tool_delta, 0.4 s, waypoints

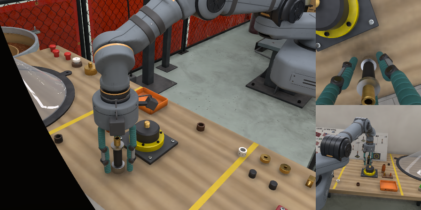R -78 533 545, 0 100 1, 93 0 -36, 48. Base. Camera 558, 2 55 84, 100 -4 0

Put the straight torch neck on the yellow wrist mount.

R499499504500500500460 B500500500
